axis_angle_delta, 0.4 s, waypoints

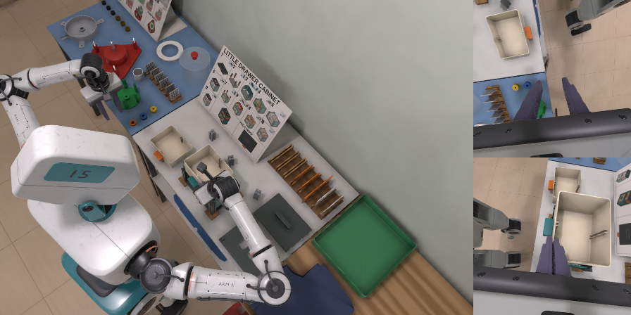R 368 -96 199, 10 49 -87, 98 -19 0, 2. L 350 340 247, 0 0 -100, -98 18 0, 44. Base. Camera 30 -464 1402, 37 26 -89, 65 -76 5

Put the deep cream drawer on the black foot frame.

right position: 0.3 0.1 -0.6; rotation: 0.71 -0.36 0.60 0.5; gripper: 0.0
left position: 0.0 0.0 0.0; rotation: 0.24 0.05 0.97 0.4
base: 0.0 0.0 0.0
